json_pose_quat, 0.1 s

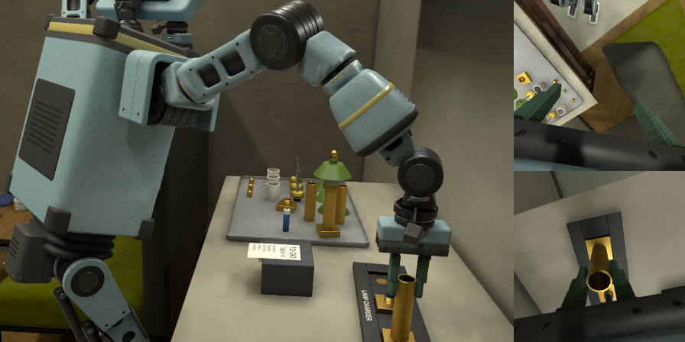R 200 -751 951, 0 -1 -100, -71 70 0, 32. L 353 249 1213, 0 0 -100, 0 100 0, 110. Base. Camera -516 -1195 1382, 62 73 -28, 77 -63 4
{"right": {"position": [0.200, -0.751, 0.951], "rotation": [0.002, 0.387, -0.922, 0.003], "gripper": 0.032}, "left": {"position": [0.353, 0.249, 1.213], "rotation": [0.000, 0.000, 1.000, 0.000], "gripper": 0.110}, "base": [0.000, 0.000, 0.000]}

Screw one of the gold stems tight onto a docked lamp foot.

{"right": {"position": [0.200, -0.751, 0.950], "rotation": [0.002, 0.221, -0.975, 0.003], "gripper": 0.028}, "left": {"position": [0.354, 0.249, 1.213]}}
